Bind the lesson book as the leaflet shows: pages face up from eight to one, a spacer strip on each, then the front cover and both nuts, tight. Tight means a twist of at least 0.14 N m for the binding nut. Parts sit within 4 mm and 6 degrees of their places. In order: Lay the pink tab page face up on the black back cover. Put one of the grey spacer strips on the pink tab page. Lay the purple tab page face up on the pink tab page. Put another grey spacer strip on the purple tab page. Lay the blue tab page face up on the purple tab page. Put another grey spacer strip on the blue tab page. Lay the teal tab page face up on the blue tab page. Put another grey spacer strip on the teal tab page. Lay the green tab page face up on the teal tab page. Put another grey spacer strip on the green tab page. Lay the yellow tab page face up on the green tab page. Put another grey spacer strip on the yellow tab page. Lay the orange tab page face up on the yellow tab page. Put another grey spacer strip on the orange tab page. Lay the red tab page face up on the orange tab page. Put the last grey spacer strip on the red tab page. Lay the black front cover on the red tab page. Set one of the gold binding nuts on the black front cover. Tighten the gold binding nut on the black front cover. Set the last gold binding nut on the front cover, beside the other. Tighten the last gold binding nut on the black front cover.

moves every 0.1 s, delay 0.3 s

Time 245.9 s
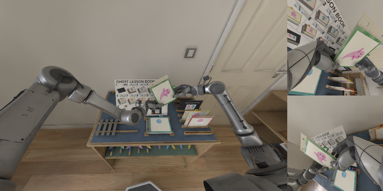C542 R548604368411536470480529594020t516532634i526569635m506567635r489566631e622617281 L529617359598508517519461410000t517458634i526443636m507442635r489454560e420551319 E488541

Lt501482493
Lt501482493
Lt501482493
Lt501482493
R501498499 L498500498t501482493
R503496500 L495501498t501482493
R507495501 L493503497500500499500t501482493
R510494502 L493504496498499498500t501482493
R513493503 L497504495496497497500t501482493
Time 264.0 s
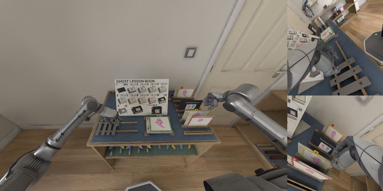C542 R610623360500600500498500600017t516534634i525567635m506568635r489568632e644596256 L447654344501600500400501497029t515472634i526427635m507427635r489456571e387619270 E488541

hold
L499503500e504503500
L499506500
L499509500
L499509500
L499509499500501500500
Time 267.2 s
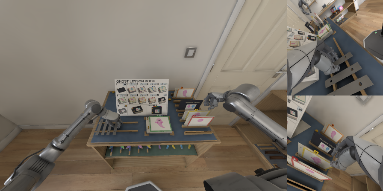C542 R610623360500600500498500600017t516534634i525567635m506568635r489568632e644596256 L448662345501600499400501497017t516466634i525432635m507432635r489456566e390622269 E488541

L500486499t500492498
L503482499t500492498r500499499
L508480499t500492498r500499499
L514479499t500492498
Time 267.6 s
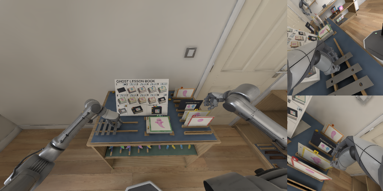C542 R610623360500600500498500600017t516534634i525567635m506568635r489568632e644596256 L448660345501600499400501497017t516466634i525432635m507432635r489455562e389622269 E488541

L521479499t500492498
L528481500t500492498
L535486501t500492498
L538492502t500492498
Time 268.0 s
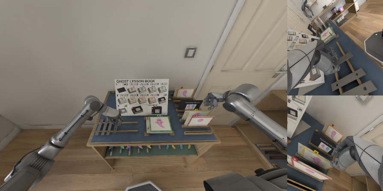C542 R610623360500600500498500600017t516534634i525567635m506568635r489568632e644596256 L451652345501600500400501497017t516466634i525432635m507432635r489454560e389620272 E488541

L540496501t499492498e527505515
L539498501t499492498
L538499501t499492498
L537499502t499492498
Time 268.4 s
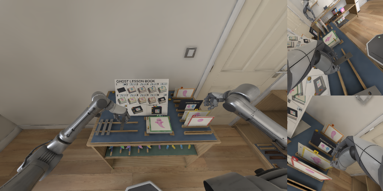C542 R610623360500600500498500600017t516534634i525567635m506568635r489568632e644596256 L465647346500600499400500497017t516466634i525432635m507432635r489454560e395619278 E488541

L535499502t499492498
L532499501t499492498
L530500501t499492498
L528499501501500500500t499492498
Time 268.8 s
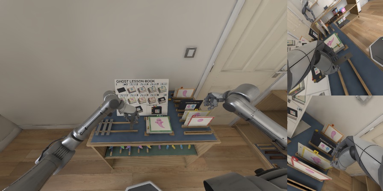C542 R610623360500600500498500600017t516534634i525567635m506568635r489568632e644596256 L481647347500600499400500497017t516466634i525433635m507432635r489454560e406621284 E488541

L525499501t499492498
L523499500t499492498
L520500500t499492498
L517500500t499492498e509495508
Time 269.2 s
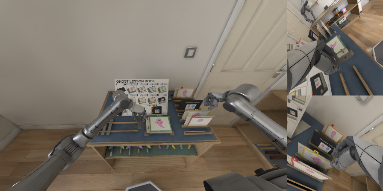C542 R610623359500600500498500600017t516534634i525567635m506568635r489568632e644596256 L493647348500600499400500497017t516466634i525433635m507432635r489454560e415621288 E488541

L515502500t499492498e504493509
L512503500t499492498e502493508
L509504499t499492498e501494506
L507504499t498492498e500494505
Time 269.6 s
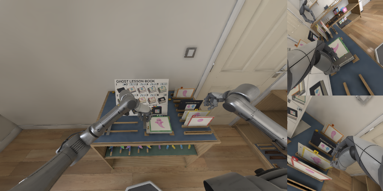C542 R609623359500600500498500600017t516534634i525567635m506568635r489568632e644596256 L501647349500600499400500497017t516466634i525433635m507432635r489454560e420620291 E488541

L504504499t498492498e498494505
L502502499t498492498
Lt498492498
Lt498492498
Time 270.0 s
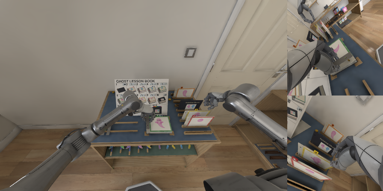C542 R609623359500600500498500600017t516534634i525567635m506568635r489568632e644596256 L507649349500600500400500497017t516466634i525433635m507432635r489454560e420617294 E488541

Lt498492498
Lt498492497i500504499
Lt498492497
L499501499500499500500t498492498m500504498
L499502499t498492498
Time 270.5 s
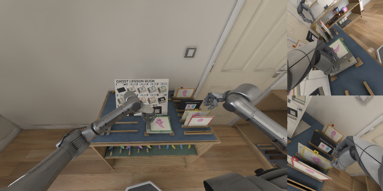C542 R609623359500600500498500600017t516534634i525567635m506568635r489568632e644596256 L507650349500600500400500497017t516466634i525433635m507432635r489454560e420616294 E488541

L500503498t498492498
L500503498t498491498
L499504499t498491498m500503499
L499504499t498491498
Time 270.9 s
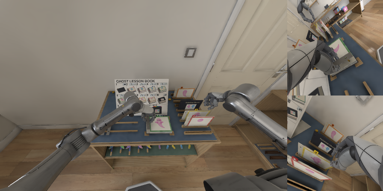C542 R609623359500600500498500600017t516534634i525567635m506568635r489568632e644596256 L507650349500600500400500496017t516466634i526433635m507433635r489454560e420617294 E488541

L499504499t498492498
L500504498t498492498
L500504498t498492498
L499504499t498492498
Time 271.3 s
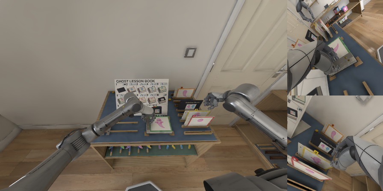C542 R609623359500600500498500600017t516534634i525567635m506568635r489568632e644596256 L507652349500600500400500496017t516466634i526433635m507432635r489454560e420617293 E488541

L499504499t498491498
L499503499t498491498
Lt498492498
Lt498492497
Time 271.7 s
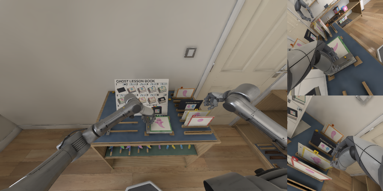C542 R609623359500600500498500600017t516534634i525567635m506568635r489568632e644596256 L507654349500600500400500496017t516466634i526433635m507432635r489454560e420618293 E488541

Lt498492497
Lt498492498
Lt499496499i500502499m500502499
Lt500500501i500500501m500501500
